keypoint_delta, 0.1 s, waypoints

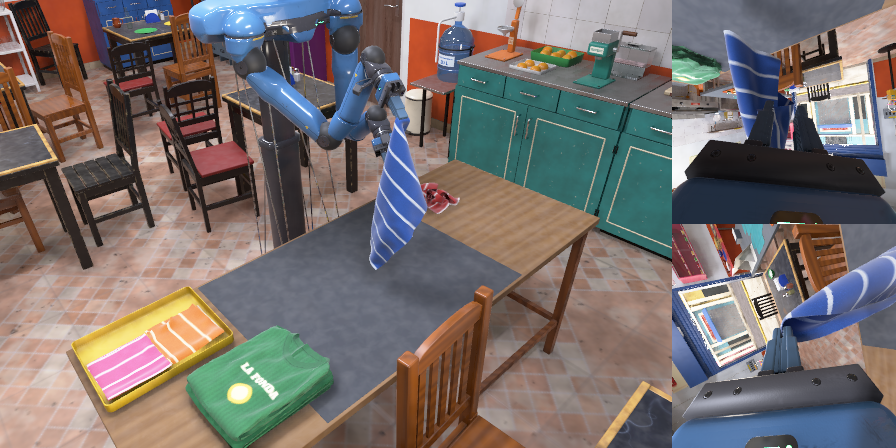R 170 565 1387, 33 53 -78, -21 85 49, 2. L 176 821 1559, 25 53 -81, 96 -25 13, 30. Base. Camera 1981, -2 56 83, 100 3 0

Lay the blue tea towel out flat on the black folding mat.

R531500515471504494476496490 L467508468519475497521457478 B500500500
